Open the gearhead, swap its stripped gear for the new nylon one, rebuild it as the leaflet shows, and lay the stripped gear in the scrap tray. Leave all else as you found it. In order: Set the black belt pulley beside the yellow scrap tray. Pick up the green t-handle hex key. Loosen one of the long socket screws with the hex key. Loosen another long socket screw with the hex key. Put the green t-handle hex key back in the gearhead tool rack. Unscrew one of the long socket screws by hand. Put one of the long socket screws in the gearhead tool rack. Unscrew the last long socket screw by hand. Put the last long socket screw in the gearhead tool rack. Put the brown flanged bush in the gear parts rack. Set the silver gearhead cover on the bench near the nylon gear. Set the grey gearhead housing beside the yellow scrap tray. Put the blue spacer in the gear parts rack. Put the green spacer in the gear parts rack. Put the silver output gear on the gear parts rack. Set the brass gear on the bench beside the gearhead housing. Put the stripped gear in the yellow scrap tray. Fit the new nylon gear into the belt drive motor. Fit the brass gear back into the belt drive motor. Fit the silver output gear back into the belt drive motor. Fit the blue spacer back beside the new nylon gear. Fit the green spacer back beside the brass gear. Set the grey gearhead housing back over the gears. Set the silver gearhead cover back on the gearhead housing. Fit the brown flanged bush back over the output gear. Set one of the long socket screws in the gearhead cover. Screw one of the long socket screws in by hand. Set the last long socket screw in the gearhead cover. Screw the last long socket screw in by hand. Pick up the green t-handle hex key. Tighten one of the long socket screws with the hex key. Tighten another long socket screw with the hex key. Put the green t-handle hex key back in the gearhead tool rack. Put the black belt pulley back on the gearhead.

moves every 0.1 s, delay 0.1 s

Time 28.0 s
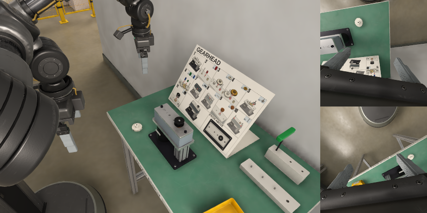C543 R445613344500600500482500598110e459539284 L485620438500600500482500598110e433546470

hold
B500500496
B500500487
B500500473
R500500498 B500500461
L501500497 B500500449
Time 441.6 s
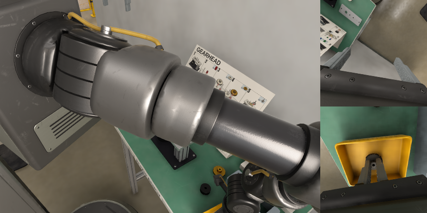C543 R549682307500600500585500553014e565560274 L458579481500600500417500556110e399505466

hold
hold
hold
hold
hold
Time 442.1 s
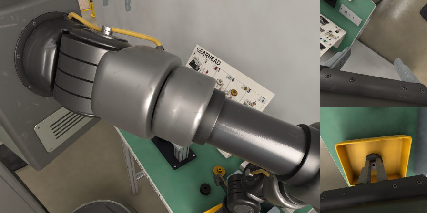C543 R549682307500600500585500553014e565560274 L458579481500600500417500556110e399505466

R500500500500500500516
hold
hold
hold
hold
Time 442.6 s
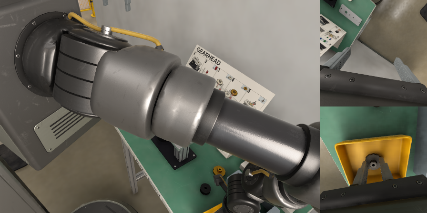C543 R549682307500600500585500553030e565560274 L458579481500600500417500556110e399505466

hold
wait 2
R500493500
R500486500
R500479500
R500475500
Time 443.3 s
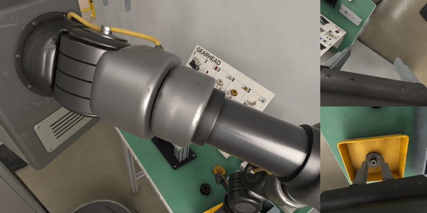C543 R549679307500600500585500553030e564559273 L458579481500600500417500556110e399505466

R500472500
R500471502
R498473507
R496477513
R493481522
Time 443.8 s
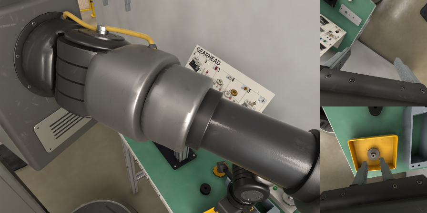C543 R549665308500600500585500553030e561552265 L458579481500600500417500556110e399505466

R490483530
R486480541
R483478547
R483477550e520505555
R484477550
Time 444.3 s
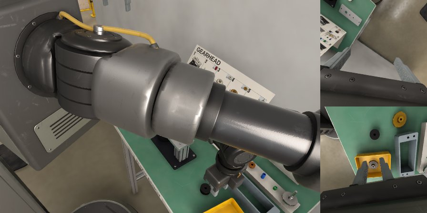C543 R543655326500600500585500553030e566554276 L458579481500600500417500556110e399505466

R485478549
R484479549
R482481550e507491568
R479484550e502485573
R476487551e496485575
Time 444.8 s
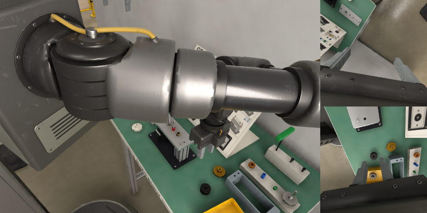C543 R535645351500600500585500553030e573553307 L458579481500600500417500556110e399505466

R474490551e490483574
R471492550e485485571
R470494549e481489566
R469497547
R469499547
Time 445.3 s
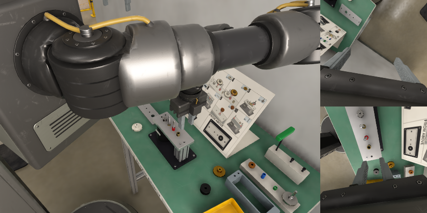C543 R522640376500600500585500553030e568546343 L458579481500600500417500556110e399505467

R469500547
R469501546
R468504542
R467507537
R465511530
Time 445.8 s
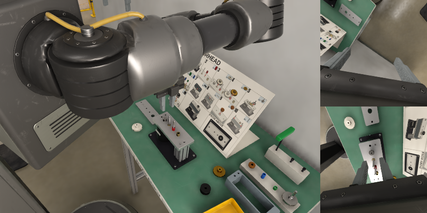C543 R506642399500600499585500553030e555547369 L458579481500600500417500556110e399505467

R462515524e466512534
R460520517
R458524512
R460525508
R463526506
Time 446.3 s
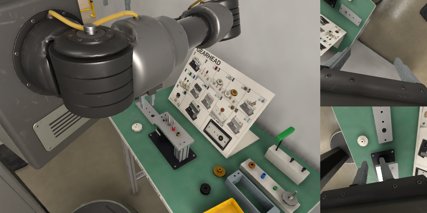C543 R487651409500600499585500553030e538555385 L458579481500600500417500556110e399505467

R471529505
R479533504
R489536502
R496538500
R500532499e496527494
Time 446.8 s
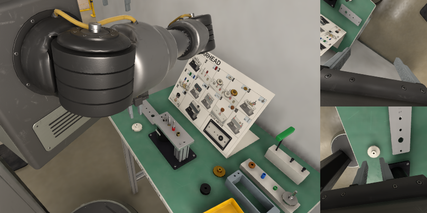C543 R476667411500600500585500553030e526568391 L458579481500600500417500556110e399505467

R500525499
R500515499
R500509500
R500506500
R500506500
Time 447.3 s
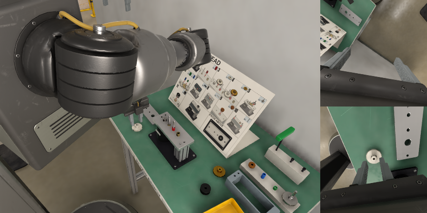C543 R476677411500600500585500553030e524577389 L458579481500600500417500556110e399505466

hold
hold
hold
R500500500500501500500
R500502500500503500500
R500505500500505500500
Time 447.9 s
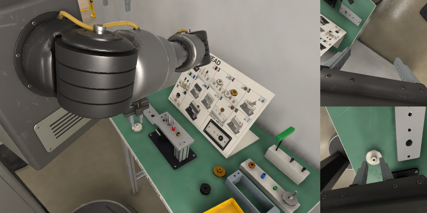C543 R476678411500600500585500553030e524578389 L458579481500600500417500556110e399505466

R500506500500506500500
R500506500500507500500
R499506500500506500500
R499506500500505500500
R499505500
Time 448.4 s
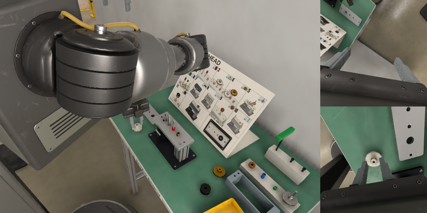C543 R476681411500600500590500544030e523581388 L458579481500600500417500556110e399505466

R500504501
R500504500
R500503500
hold
hold
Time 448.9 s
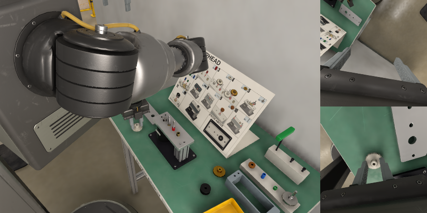C543 R476683411500600500591500542030e522582388 L458579481500600500417500556110e399505466

R500500500500500500470
hold
hold
hold
hold
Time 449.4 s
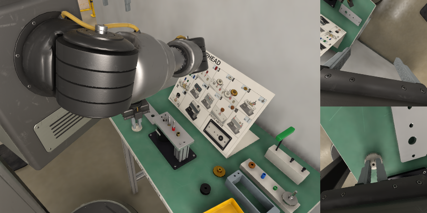C543 R476683411500600500591500542014e522582388 L458579481500600500417500556110e399505466

hold
R500495500
R500488500
R500479500
R500472500
R500463500
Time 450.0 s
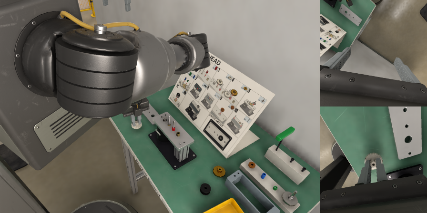C543 R475677411500600500591500542014e523580388 L458579481500600500417500556110e399505466

R502456500
R506455497500499500500e510458508
R511458494500498500500e512455505
R518461491499497500500
R524464490499497500500
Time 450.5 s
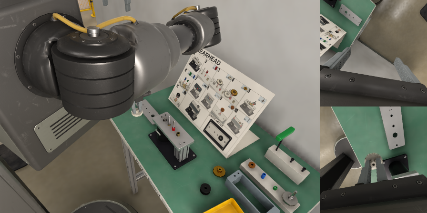C543 R478657410500600501590500544014e529563391 L458579481500600500417500556110e399505466

R531467489499496500500
R534468488500495500500
R534471488500495500500e527463480 Le501500500
R532476486500496500500e522464480
R529483482499497500500
